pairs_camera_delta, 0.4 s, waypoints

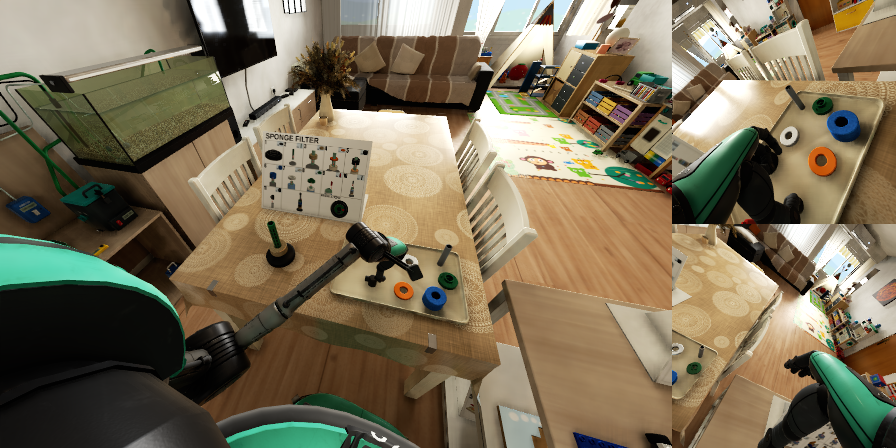R 490 -28 207, 3 71 71, 39 -66 64, 96, tips 15 -12 123, 21 106 124, 4 106 125, -13 107 122, -28 104 102. L 150 127 614, 5 72 69, -69 53 -50, 39, tips 15 -10 115, 15 -84 116, 6 -44 74, -10 -40 66, -21 -39 59. Base. Head 23 42. Camera 614, -2 -71 -71

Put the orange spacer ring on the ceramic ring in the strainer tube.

R: position x=+0 y=+0 z=+0 | L: position x=+48 y=+35 z=+13 rotation rx=+0.1 ry=+0.2 rz=+0.2 thumb thumb_x=+0 thumb_y=+0 thumb_z=+0 index index_x=+0 index_y=+0 index_z=+0 middle middle_x=+0 middle_y=+0 middle_z=+0 ring ring_x=+0 ring_y=+0 ring_z=+0 little little_x=+0 little_y=+0 little_z=+0 | base forward=+0 left=+0 turn_left=+0.0 | head pan=-0.1 tilt=+0.0
